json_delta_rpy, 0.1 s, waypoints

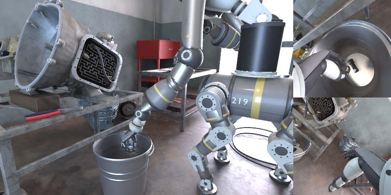R 361 53 620, 0 0 -100, 100 0 0, 81, tips 13 -10 103, 18 89 104, 3 90 105, -11 90 102, -24 88 86. L 468 366 223, -19 -11 -98, -86 -46 22, 11, tips 12 -28 105, 20 -54 105, 5 -49 105, -9 -36 47, -18 -35 43. Camera -35 955 675, 56 -79 -24, -82 -58 0

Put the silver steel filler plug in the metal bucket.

{"right": {"position": {"x": -0.3, "y": 0.0, "z": 0.3}, "rotation": {"roll": 0.2, "pitch": 0.1, "yaw": 0.0}}, "left": {"position": {"x": -0.4, "y": 0.7, "z": -38.0}, "rotation": {"roll": -0.2, "pitch": 1.1, "yaw": 1.5}, "grip": 0.00, "thumb": {"thumb_x": 1.2, "thumb_y": -12.0, "thumb_z": -4.1}, "index": {"index_x": -1.4, "index_y": 7.3, "index_z": -1.9}, "middle": {"middle_x": 0.0, "middle_y": 3.6, "middle_z": -1.5}, "ring": {"ring_x": -0.2, "ring_y": -0.2, "ring_z": -0.4}, "little": {"little_x": 0.4, "little_y": 0.0, "little_z": 0.1}}}
